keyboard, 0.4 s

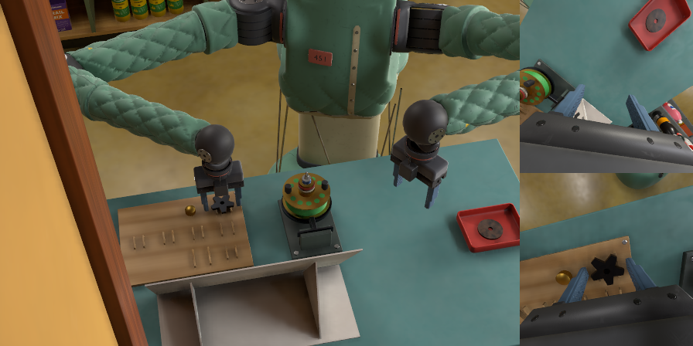R -147 1491 1217, 0 100 0, 99 0 17, 68. L 281 1311 1089, 0 100 0, 68 0 -73, 75. Camera 1514, -3 75 66, 100 4 0

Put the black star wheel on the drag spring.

R> d1 x43
